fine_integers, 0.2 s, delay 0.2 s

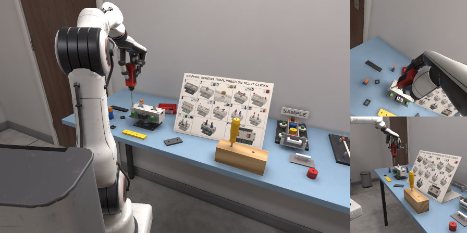R 651 67 1087, 1 0 -100, 94 -35 1, 35, tips 19 37 176, 33 93 178, 8 95 177, -15 61 79, -31 59 72. Base. Camera -353 -218 1391, 89 6 -46, 8 -100 2
65073,6702,108674,25769,17811,134,3539,1936,3689,17598,3319,9257,17766,848,9459,17717,-1452,6111,7937,-3129,5946,7184,0,0,0

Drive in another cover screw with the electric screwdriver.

65024,6726,107890,25827,17824,21,2059,2275,7310,16417,3070,7209,17123,781,7781,17075,-1494,6125,7890,-3059,5938,7179,2,8,0
